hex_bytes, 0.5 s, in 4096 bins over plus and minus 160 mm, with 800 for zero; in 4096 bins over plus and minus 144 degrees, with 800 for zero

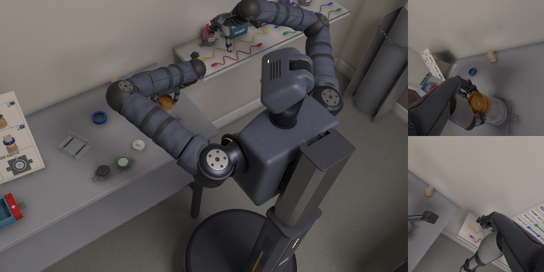R 134 931 1189, 0 100 0, -58 0 82, 96, tips 15 -12 123, 21 106 124, 4 106 125, -13 107 122, -28 104 102. L -56 1116 1044, 0 100 0, 99 0 -16, 46, tips 16 -18 124, 22 -79 125, 4 -78 126, -12 -72 122, -27 -74 109. Base. Camera 2063, 6 78 62, 100 -8 0

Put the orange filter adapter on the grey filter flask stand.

8008008008008008000008008008008008008008008008008008008008008008007F77FC8108017FF9B3AE6800800800800800800800800800800800800800800800800800800
